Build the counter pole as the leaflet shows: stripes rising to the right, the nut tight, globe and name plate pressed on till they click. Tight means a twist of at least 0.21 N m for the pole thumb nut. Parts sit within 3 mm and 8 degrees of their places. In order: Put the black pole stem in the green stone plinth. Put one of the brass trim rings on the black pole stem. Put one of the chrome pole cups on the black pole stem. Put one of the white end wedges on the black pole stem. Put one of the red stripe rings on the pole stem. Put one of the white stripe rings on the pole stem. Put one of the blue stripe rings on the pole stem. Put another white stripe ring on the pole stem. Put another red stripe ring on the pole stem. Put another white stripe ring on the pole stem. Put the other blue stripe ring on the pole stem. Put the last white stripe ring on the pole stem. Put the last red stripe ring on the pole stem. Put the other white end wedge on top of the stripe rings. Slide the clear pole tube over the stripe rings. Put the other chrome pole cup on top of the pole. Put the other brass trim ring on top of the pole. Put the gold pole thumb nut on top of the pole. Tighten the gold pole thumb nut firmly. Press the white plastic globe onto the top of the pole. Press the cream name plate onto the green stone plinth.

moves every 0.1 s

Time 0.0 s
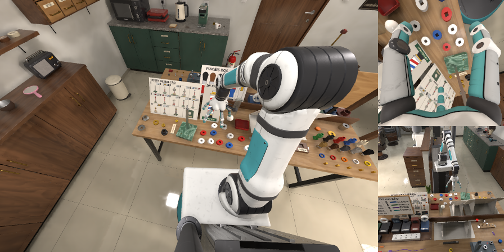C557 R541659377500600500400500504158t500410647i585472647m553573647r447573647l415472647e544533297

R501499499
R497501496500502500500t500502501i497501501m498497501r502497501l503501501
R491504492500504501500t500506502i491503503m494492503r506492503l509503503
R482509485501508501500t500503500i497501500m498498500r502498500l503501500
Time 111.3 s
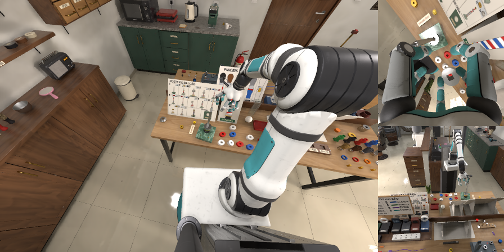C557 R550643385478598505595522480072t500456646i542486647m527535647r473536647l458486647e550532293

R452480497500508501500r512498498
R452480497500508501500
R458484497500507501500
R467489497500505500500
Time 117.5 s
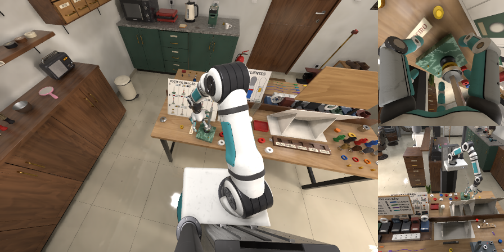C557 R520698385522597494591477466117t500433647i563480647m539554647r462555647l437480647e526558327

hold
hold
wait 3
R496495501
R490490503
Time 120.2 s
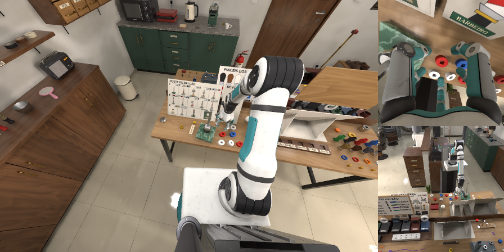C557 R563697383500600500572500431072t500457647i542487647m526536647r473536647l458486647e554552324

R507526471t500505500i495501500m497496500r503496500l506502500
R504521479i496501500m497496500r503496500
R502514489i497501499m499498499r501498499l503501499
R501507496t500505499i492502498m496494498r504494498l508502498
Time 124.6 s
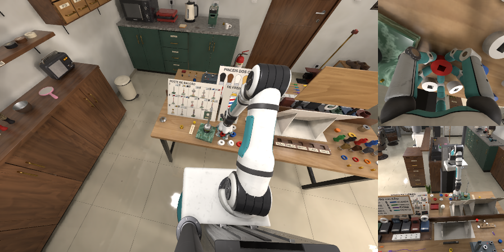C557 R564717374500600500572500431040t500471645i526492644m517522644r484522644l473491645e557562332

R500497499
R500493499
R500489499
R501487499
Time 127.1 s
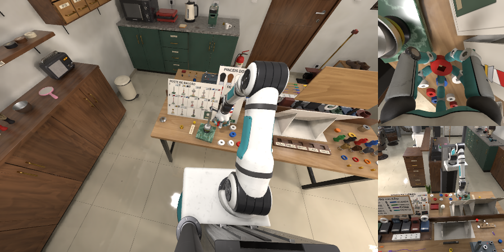C557 R559704391499600501600500509040t500471645i526492644m517522644r484522644l473491645e553559330

R497495512500481500500
R496495512500482500500
R495494512500482500500
R496494512501481500500
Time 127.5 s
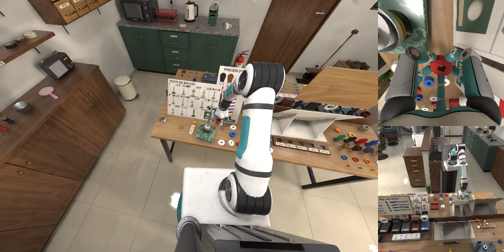C557 R557702397500600500593500536040t500471645i526492644m517522644r484522644l473491645e552560331

R496495512500481500500
R496495511500482500500
R494496509500482501500
R491497506500481501500
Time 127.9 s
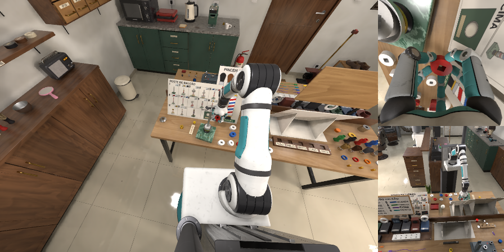C557 R554700401499600500580501560040t500471645i526492644m517522644r484522644l473491645e550562333

R489498503500481500500
R488498501501481500500
R487499500501481500500
R486499500500481500500m491491494r508491495l514506493
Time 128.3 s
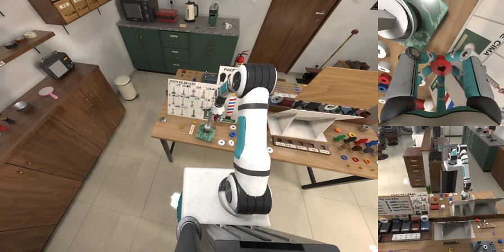C557 R548700402499600500559500580040t500471645i526492644m517522644r484522644l473491645e548562333

R486499500500482500500
R487499500500482500500
R487499499500481500500
R487499499500481500500
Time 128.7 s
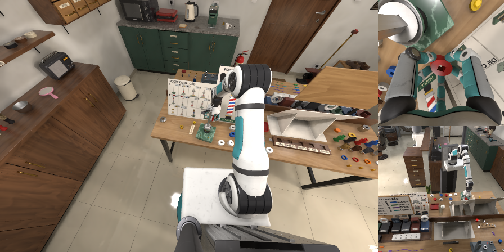C557 R542700402500600500535500594040t500472645i526492644m517523644r484522644l473491645e545562333

R487499499500481501500
R486499499500481501500
R487499499500482500500
R487499500500482500500
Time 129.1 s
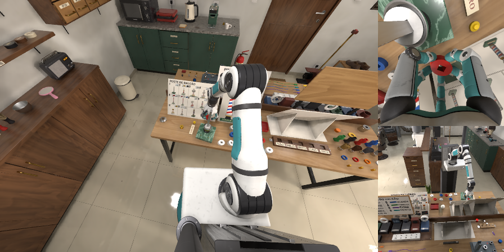C557 R536700402500600500508501600040t500472645i526492644m517523644r484522644l473491645e542562333

R486499500500481500500
R486499499500481500500
R487499499500481500500
R487499499500482501500
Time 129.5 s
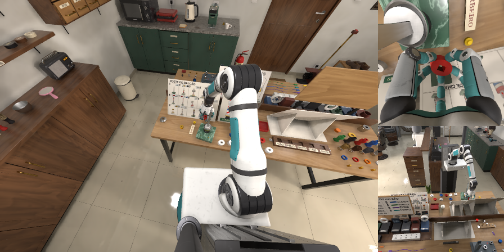C557 R530700403500600499479501598040t500472645i526492644m517523644r484522644l473491645e538563333

R486498500500482501500
R486498500500481500500
R487499500500481500500
R487500499500481500500
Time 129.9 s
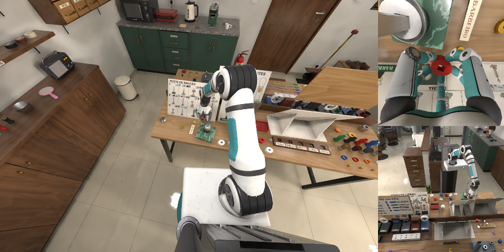C557 R524700403500600499453501588040t500472645i526492644m517523644r484522644l473491645e535563333

R486499499501481500500
R486499499501482500500
R487499499500482501500
R487499499500481501500t500508496i489505495m492491495
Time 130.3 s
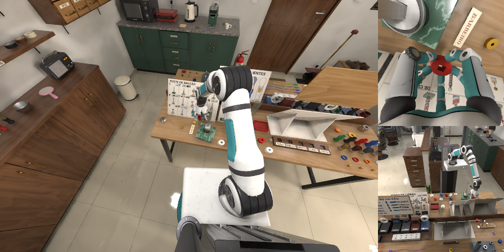C557 R518700403500600499430500572040t500472645i526492644m517523644r484523644l473491645e532564333

R487498500500481500500
R487498500500481500500
R486499499500481500500
R486500499500482500500
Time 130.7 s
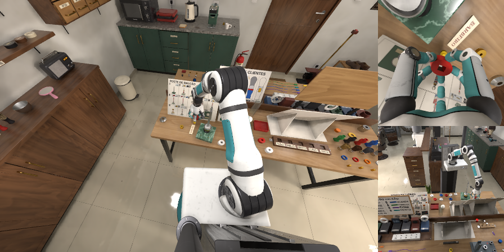C557 R512700403500600499413501549040t500472645i526492644m517523644r484523644l473492645e529565333

R487499500500482500500
R487499500500481500500
R486499499500481500500
R486499499500482501500
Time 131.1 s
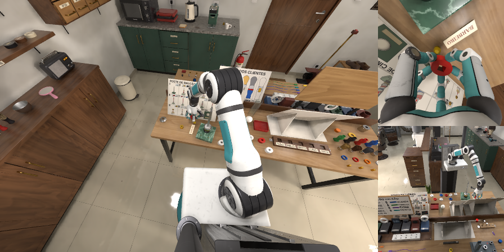C557 R506700403501600499403501524040t500472645i526492644m517523644r484523644l473492645e526566333

R487498500500482501500
R487498500501481500500
R487499499501481500500
R487499499500481500500
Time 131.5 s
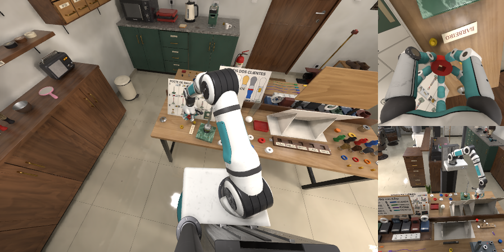C557 R500700404501600500400501496040t500472645i526492644m517523644r484523644l473492645e523567333

R487499500500481500500
R487498500500481500500
R487499499500482500500
R487499498500482501500
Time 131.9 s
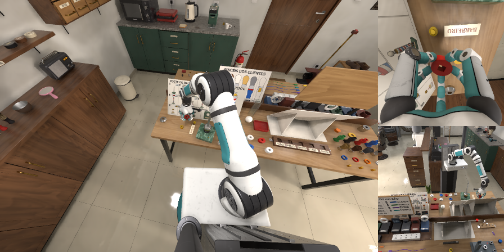C557 R494700404501600499405501468040t500472645i526492644m517523644r484523644l473492645e520568333

R487499498500481501500
R488499497500481500500
R490500494500481500500
R493501490500482500500
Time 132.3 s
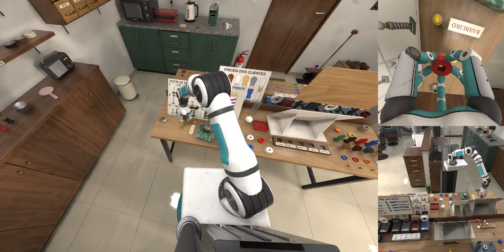C557 R489700402501600499418500443040t500472645i526492644m517523644r484523644l473492645e517569332

R495502487500482500500
R496502486501481501500
R496502486500481501500
R496501486500481500500
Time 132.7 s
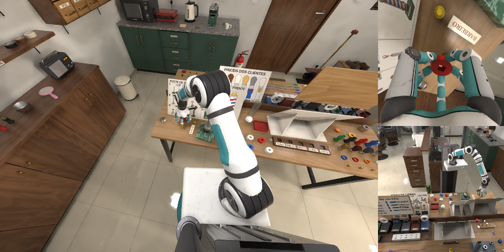C557 R486702397500600500437500422040t500472645i526492644m517523644r484523644l473492645e516567330

R496502487500483500500
R497500492500489500500
hold
R501499499
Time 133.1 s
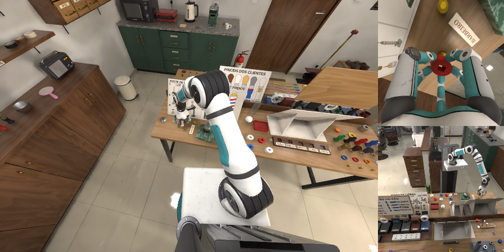C557 R485702394501600500448500415040t500472645i526492644m517523644r484523644l473492645e515566329

hold
R501499498500499500500t500507497m491492496r508490495l514506493
R498500494500492500500
R496501489500485500500
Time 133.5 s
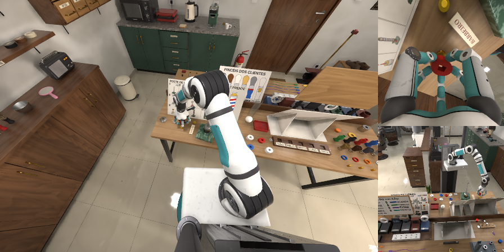C557 R484703392501600500455500411040t500472645i526492644m517523645r484523644l473492645e515566329

R495502486500482500500m491491495
R496502486500482500500r508489494
R496502486500481500500
R496502485500481501500
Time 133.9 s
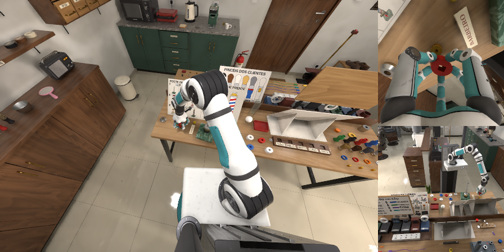C557 R482704387501600500481500402040t500472645i526492644m517523645r484523644l473492645e513565327

R495502486500481501500m491490495
R496502486500482500500
R496502486500482500500r509490494
R496502486500481500500
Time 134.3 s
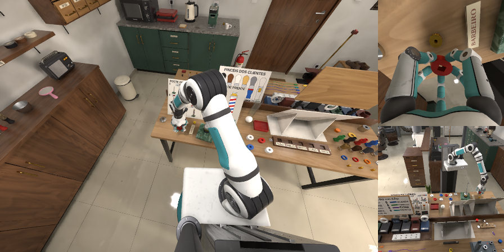C557 R480706381501600500509500400040t500472645i526492644m516523645r484523644l473492645e511563325

R496502487500482500500
R496503488500484500500
R497506490500488500500
R498508493500492501500
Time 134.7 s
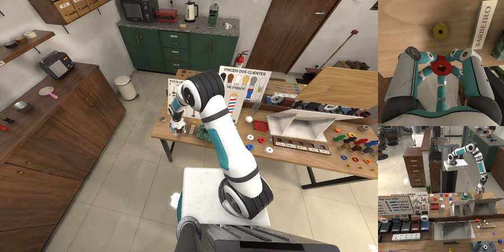C557 R478708377501600500530500405040t500472645i526492644m517523645r484523644l473492645e510563324

R500507497500496501500
R501505499
Rm491490494
hold
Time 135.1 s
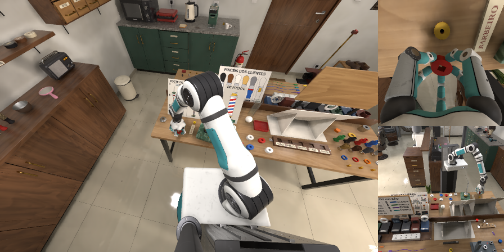C557 R478710377500600500532500405040t500472645i526492644m516523645r484523644l473492645e509565325

hold
R501499499
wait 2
R501496500
R501493501
Rt500506497
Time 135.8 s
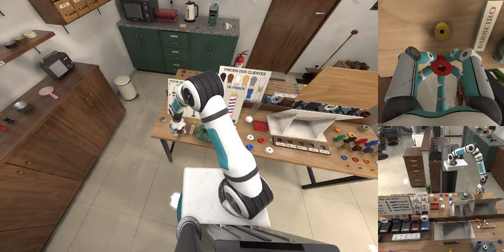C557 R478709377500600500532500405040t500472645i526492644m516523645r484523644l473492645e509564325

R500498501
R500502500
R501503500l514507493
hold
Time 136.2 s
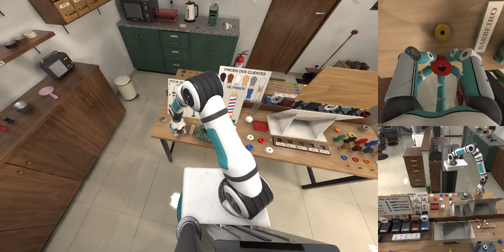C557 R478710378500600500532500405040t500472644i526492644m517523645r484523644l473492645e509565325

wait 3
Rr508489494
hold
hold
R501502498r509489494
R501506498l514506493
R500510498500501501500
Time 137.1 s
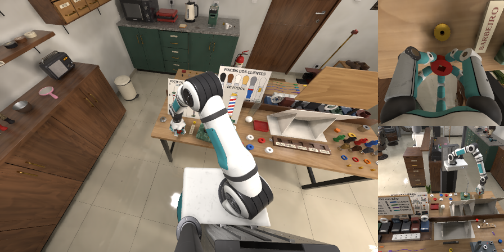C557 R478711377500600500532500405040t500472644i526492644m517523645r484523644l473492645e509566326

R500512498
R501512498501501502500i490505496
R501510498
R501506499
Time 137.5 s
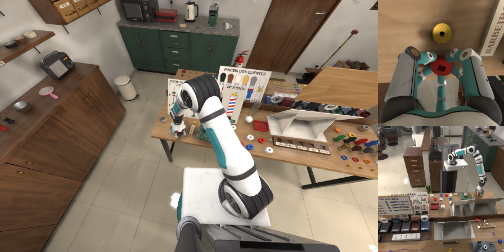C557 R478717377498600501530501405040t500472644i526492645m517523645r484523644l473492645e508569327

R500503499i489505495
Rt500506498
Rt500505499i492504497m493493496r507492496l511505495
R501499499t500502500i497501499m497497499r502497499l504502499
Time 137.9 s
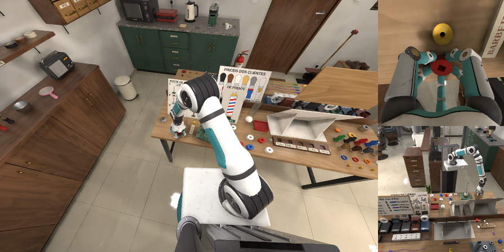C557 R478717377498600501531502405040t500472645i526492645m517523645r484523644l473492645e508569328

Rt500500499i499500500m499500500r499500500l500500501
Rt500499499i501500500m500501500l499500500
Rr500500499
Rt500499500i501500500m501501500r500501500l499500499
Rt500497501i503499500m502502500r499502500l497499500
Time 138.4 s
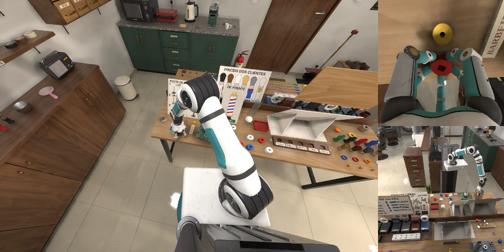C557 R478717377498600501531501405044t500470644i528492645m517524645r483524645l471491645e508569328

Rt500496500i504499500m503504500r498504500l496499500
Rt500497500m503504500r498503500
Rt500499500m503504500l499500500
hold
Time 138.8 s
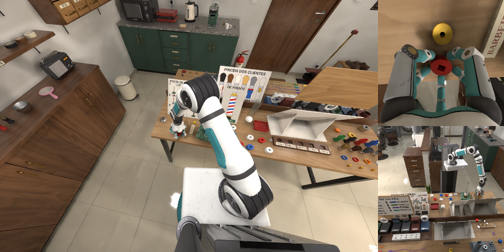C557 R478717377498600501531501405051t500467645i531491645m520527645r481527645l468490645e508569328

hold
R501493500500501500500
R501487500500502500500
R501484500500505500500t500498501i503499501m500501501r499501501l498499501
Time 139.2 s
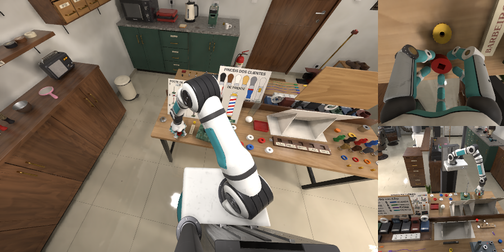C557 R478715377498600501529501404052t500467645i531491645m521529645r481528645l468490645e508568327

R500485499500509500500t500496501i505498501m501502501r498503501l496498501
R500489500500514500500t500495501i505498501m501502501r497503501l496498501
R500494500500517499500i503498501m501501501l497499501
R500498500500519499500t500497501i502498501m501502501r498502501l497499501
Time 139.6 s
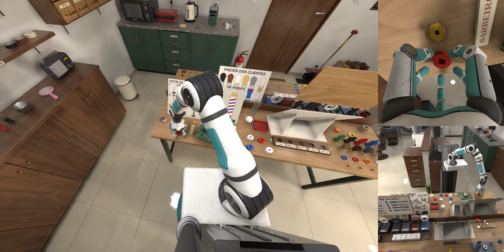C557 R478711377499600501511501401059t500462646i536489646m522531646r478530646l465489646e509565325

R499498499500519500500i502499501m501502501r498502501
R500498500500519500500t500498500i502499500m501501500l498499500
R500498500501519499500m501501500r499502500l498499500
R500498500501519499500t500499500m501501500
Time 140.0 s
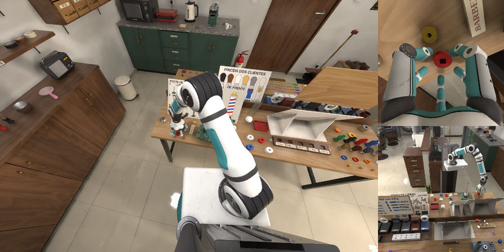C557 R477710378500600501482501402064t500460646i538488647m523532646r477532647l462488647e508565325

R499498500500519500500t500499500i502500500
R500498500500519500500m501501500r499501500l499500500
R500498500500519499500t500498500m501501500r499501500l499500500
R500498500500519499500t500499500m501501500
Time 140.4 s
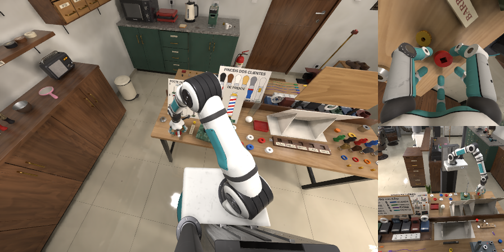C557 R477710378501600501455502411066t500459646i539488647m524533647r476533646l461487647e508565325

R500498500500519500500t500499500i501499500m501501500r499501500l498499500
R500498500500519500500
R500498500501519499500t500499500i502499500m501501500r499501500
R500498500501519499500t500499500
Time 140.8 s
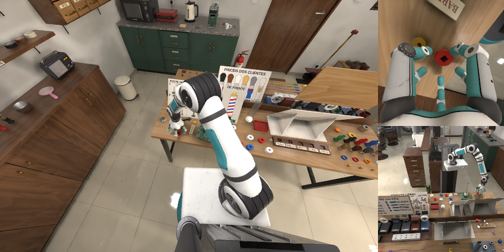C557 R476710378503600501432503427069t500458646i540487647m525534647r475534647l459487647e508566325

R500498500500519500500t500498500m501501500r499501500l499500500
R499498500500519500500t500499500
R499498500500519499500t500499500i501500500m501501500r499501500l499500500
R500498500500519499500
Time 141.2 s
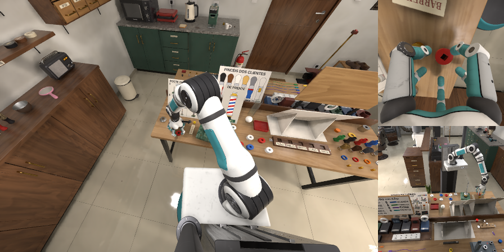C557 R476709379504600501414504450071t500456646i542486647m526535647r474535647l459487647e507566325

R500498500500519500500t500499500i501500500m501501500r499501500l499500500
R500498500500519500500t500499500
R500498500500519500500t500498500i501499500m501501500r499501500l498499500
R500498500501519499500t500499500
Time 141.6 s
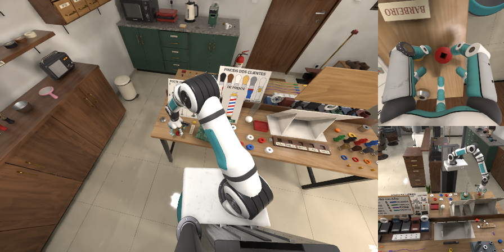C557 R476709379504600499403504476074t500455647i542486647m527536647r473536647l458486647e507567325

R500498500501519499500t500499500i502499500m501501500r499501500
R499498500500518500500
R500498500500518500500t500499500m501501500r499501500l499500500
R501498500500519499500t500499500
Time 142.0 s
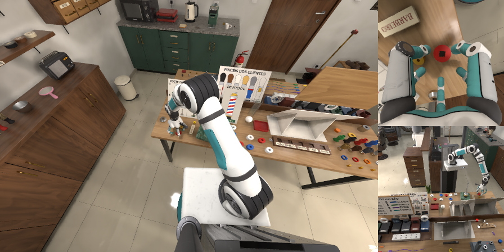C557 R475709380505600498400505504076t500454647i544485647m527537647r473537647l456486647e507567325

R500498499500519499500t500498500i501500500m501502500r499501500l498500500
R499498500500519500500t500499500r500501500
R500498500501519500500t500499500i502500500r500502500
R501498500501519500500t500499500i501500500
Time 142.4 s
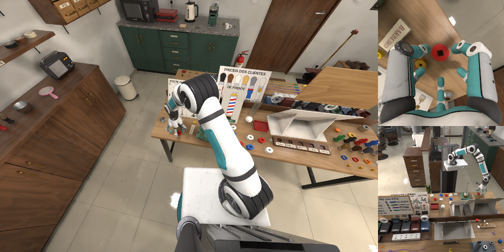C557 R475708380505600497406506532079t500453647i545485647m528538647r472538647l455486647e507567326

R500497500500519500500i502500500r499501500l499499500
R500497500500519499500t500499500
R500498500500519499500t500499500i501499500m501501500r499501500l499499500
R500499500500519500500t500499500
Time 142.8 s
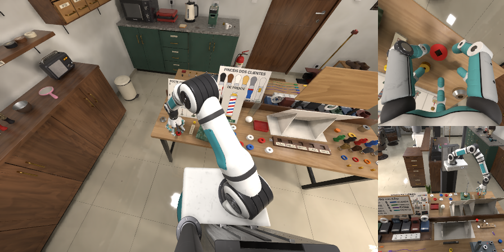C557 R474708380505600496419507558080t500452647i546485647m528539647r472539647l454485647e507568326

R500498500500519500500t500498500i501499500m501502500r499501500l498500500
R500498500500519500500t500499500
R500498500500519499500t500499500i502500500r499501500
R500498500500519499500t500499500
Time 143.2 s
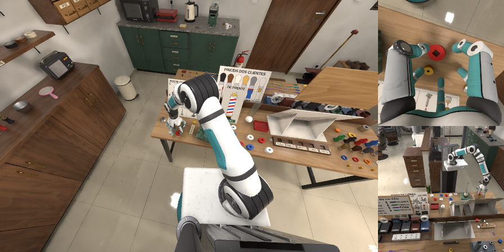C557 R474707380505600494438507578083t500450646i547484647m529540647r471540647l453485647e507568326

R500498500500519500500m501501500r499501500l499499500
R500498500500519501500t500499500
R500498500500519501500t500499500m501501500r499501500l499499500
R500497500500519501500
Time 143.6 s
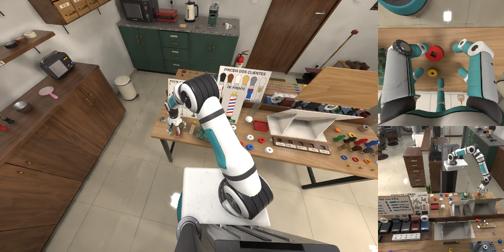C557 R474707381503600493463507593085t500449646i548485647m530541647r470541646l452484647e507568327

R501497500500519500500t500499500i501499500m501501500r499501500l499500500
R501498500500519500500t500499500l499500500
R500499500500519501500t500499500i502499500m501501500r499501500l498500500
R500498500500518501500t500499500
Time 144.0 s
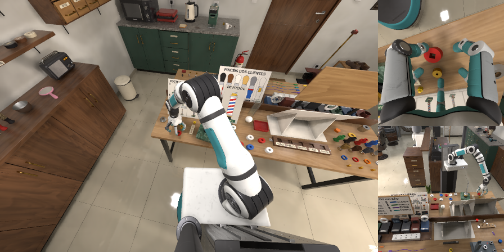C557 R473707381500600493491507599087t500449646i549484647m530542647r469541646l451484647e508568327

R500498500500518501500t500499500m501501500r499501500
R500498500500519501500t500499500
R500498500500519500500t500499500i501500500r499501500l499499500
R500498499500519500500t500499500r500501500
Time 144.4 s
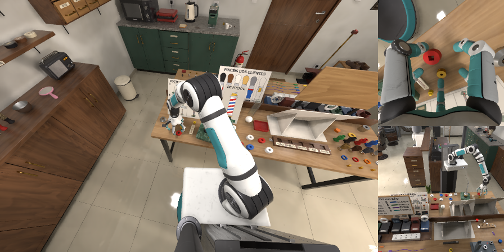C557 R473706382497600493519508598089t500448646i550484647m531542646r469542646l450484647e509567327

R500498499500519501500t500499500i501500500m501501500r500501500l499499500
R501498500500519501500t500499500
R501497501500519501500t500499500i502499500m501501500r499501500l499500500
R500497500499519501500t500499500l499500500
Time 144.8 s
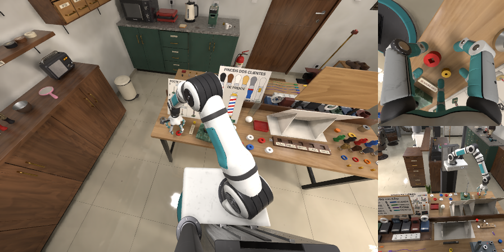C557 R473706382495600494545508589091t500447646i551484647m532543646r469543646l449483647e510567327

R500498500499519501500t500498500m500501500r499502500l498500500
R500498500500519500500t500499500i501500500
R500498500500519500500t500499500i501500500m501501500
R500498499500519501500m501501500
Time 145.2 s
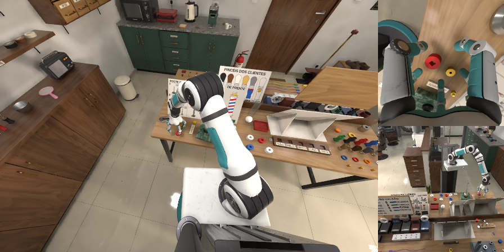C557 R472705382492600495569509572093t500445646i552483647m532544646r468544646l448483647e510566327

R500498500500519501500t500499500m501501500r499501500
R500498500500519500500
R500498500500519500500t500499500i501500500m501501500l499499500
R500498499500519501500
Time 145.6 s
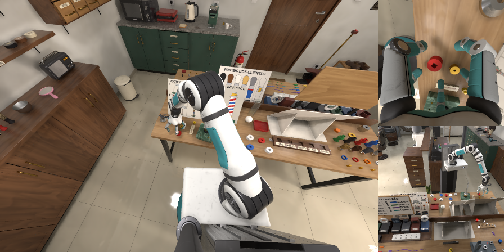C557 R472705383491600497586510550095t500445646i552483647m533545646r467545646l448483647e510565326

R500498499500519501500t500499500i502499500m501501500r499501500l498499500
R501498499500519501500
R500498500500519501500t500498500m501501500
R500497500500519500500
